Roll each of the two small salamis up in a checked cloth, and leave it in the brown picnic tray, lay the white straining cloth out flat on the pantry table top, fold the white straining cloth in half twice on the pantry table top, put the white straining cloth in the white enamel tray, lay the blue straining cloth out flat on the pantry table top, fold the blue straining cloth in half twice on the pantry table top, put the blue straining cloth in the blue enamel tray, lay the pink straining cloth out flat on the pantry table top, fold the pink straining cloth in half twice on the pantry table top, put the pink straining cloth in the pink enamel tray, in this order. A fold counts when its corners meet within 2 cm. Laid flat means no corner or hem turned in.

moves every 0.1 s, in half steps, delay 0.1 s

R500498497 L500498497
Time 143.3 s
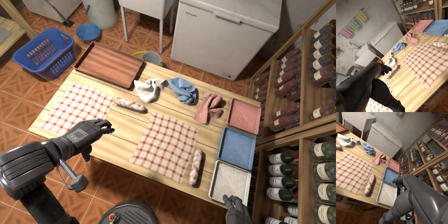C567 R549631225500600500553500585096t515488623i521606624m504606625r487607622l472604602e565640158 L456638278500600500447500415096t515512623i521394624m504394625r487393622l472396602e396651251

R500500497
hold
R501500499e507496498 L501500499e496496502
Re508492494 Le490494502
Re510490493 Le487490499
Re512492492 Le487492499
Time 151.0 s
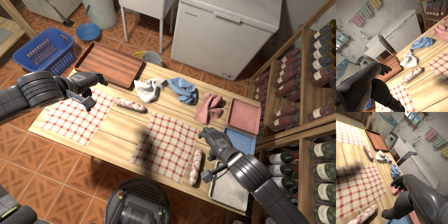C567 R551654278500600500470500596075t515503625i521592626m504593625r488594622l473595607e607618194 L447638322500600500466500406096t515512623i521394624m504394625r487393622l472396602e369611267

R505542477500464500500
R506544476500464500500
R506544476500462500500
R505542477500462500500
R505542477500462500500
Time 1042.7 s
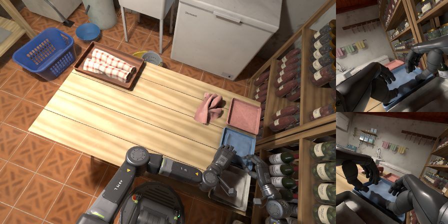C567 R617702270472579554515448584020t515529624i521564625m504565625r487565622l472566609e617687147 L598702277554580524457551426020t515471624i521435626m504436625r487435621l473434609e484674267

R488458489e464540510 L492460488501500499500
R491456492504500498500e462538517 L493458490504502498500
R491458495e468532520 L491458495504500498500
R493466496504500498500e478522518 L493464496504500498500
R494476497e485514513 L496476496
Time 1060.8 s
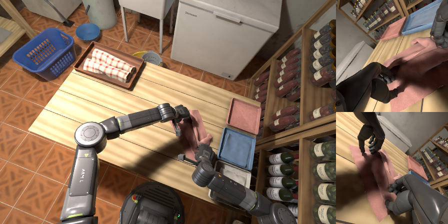C567 R560711282502600505547494588022t518530624i521567626m504567625r487567622l472569609e615664214 L537711326502600502412503453022t515471624i521434626m504434625r487433621l473431609e445647284

R504506487499474499500t496494501 L462500465500472500500
R502506489500474500500t495493501i500499499 L462500465500474500500
R501506487500472500500t496492501e522486479 L462498462500474500500t501503500
R501506487500472500500t496492501 L463498460500474500500
R500506489499474499500t497492501 L465498462500474500500
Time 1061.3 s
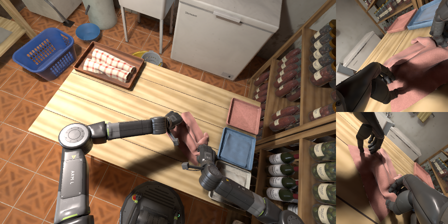C567 R561711280501600505525494597021t515530624i521566625m504567625r487567622l472569609e621661209 L528711317502600503425503434024t515473624i521434626m504434625r487433621l473431609e433647282

R497508489499476499500t497492501 L466498463500476500500t500502501
R495508490500476500500t498492501 L467498462501476501500t499501501
R495508490500474500500 L469498460501476501500t499499500e480502492
R494508489500474500500t499491501 L469498460500476500500
R492508488500476500500t500491502 L470498459499478501500
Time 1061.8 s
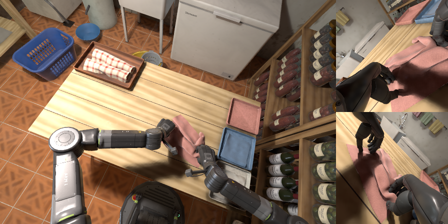C567 R560711278500600505503495600022t513529624i521566625m504567625r487567622l472569609e624658206 L519711308501600504441504419025t515474625i521434626m504434625r487433621l473431609e426649279

R491508489500476500500t501491502 L470498459499478501500
R488508489500476500500t502499501i500499500r500496500l500496500 L470498459500476500500
R490508491499478501500t504506499i500497500m500498500r500495500l500495500 L472496463501478501500
R491508492499482501500t504508498i500496499r500495500l500495500 L478498468501482501500
R493508493500488500500t504505499 L485498478500488500500
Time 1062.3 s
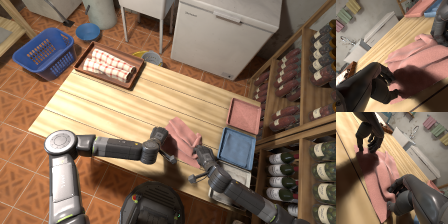C567 R558711277500600506485494599023t511528624i521566625m504567625r487565622l472567609e626656204 L512711299501600504457504410024t515473624i521434626m504434625r487433621l473431609e422651277

R496506496500494500500t503501501m500499500r500498500l500498500
Rt502498501i500500501
Rt502497501i500501501
Rm500499500r500498500l500499500 L500498497
Rl500498500
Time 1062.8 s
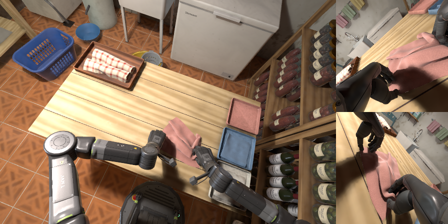C567 R557711277499600505478495597014t514534623i521562625m504564625r487560622l472562609e627656203 L509711295500600504464504407024t515473624i521434626m504434625r487433621l473431609e421652276

Rt501497501
Rl500499500
Rt501496501
L501500499
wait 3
L503492503500502500500
L503488508500506500500
L506488517500510500500
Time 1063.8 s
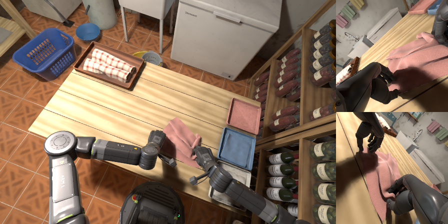C567 R557711277499600505478494597015t514533623i521562625m504564625r487559622l473560609e627656203 L509711295500600504463504407024t515473624i521434626m504434625r487433621l473431609e421652276

L508492524500514500500e497482503
L510494528500514500500
L507498528500514500500
L505508521500510500500
L503516514
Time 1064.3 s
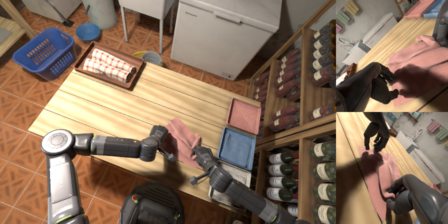C567 R557711277499600505478494597015t514533623i521562625m504564625r487559622l473560609e627656203 L511709301500600503453503412024t515473624i521434626m504434625r487433621l473431609e421649277

L497516494500494500500
L492506479500486500500
L487504469500482500500
L489504468500482500500
L489504474501486501500
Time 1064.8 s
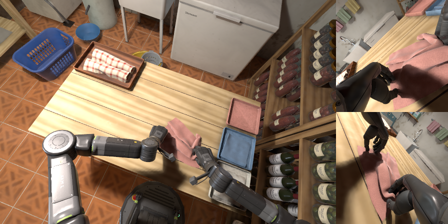C567 R557711277499600505478494597015t514533623i521562625m504564625r487559622l473560609e627656203 L511711300500600504458503409022t515471624i521434626m504434625r487433621l473431609e421651276

L492504479501490501500t501503501
hold
Lt501504502
Lt501505502
Lt501506502
Lt501507501
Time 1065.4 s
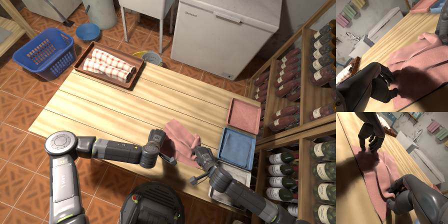C567 R557711277499600506478494597015t514533623i521563625m504564625r487559622l473560609e627656203 L509711296500600505465504406021t515470624i521434626m504434625r487433621l473431609e422652276

hold
Lt501507501 B496501500
Lt501507501 B485505500
B470510500
Lt500508501 B457514500
B451516500
